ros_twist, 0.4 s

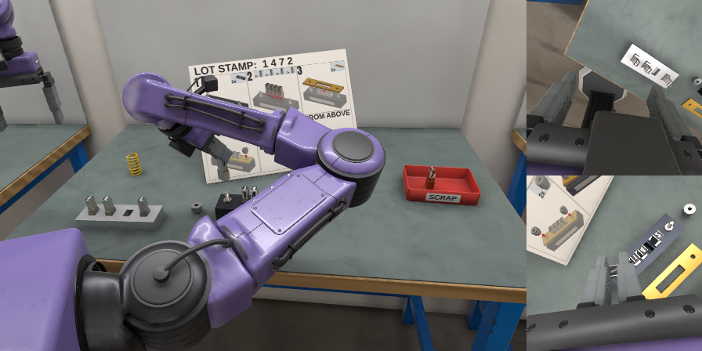R 461 -361 156, 34 -54 -77, -85 -53 0, 14. L 557 -6 249, 0 0 -100, 0 -100 0, 94. Camera -242 -290 519, 84 -19 -52, -25 -97 -5

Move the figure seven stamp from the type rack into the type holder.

right_twist: {linear: {x: -0.020, y: -0.057, z: -0.002}, angular: {x: 0.00, y: 0.00, z: -0.56}}
right_gripper: {position: 0.000}
left_twist: {linear: {x: 0.000, y: 0.000, z: 0.000}, angular: {x: 0.00, y: 0.00, z: 0.00}}
left_gripper: {position: 0.094}
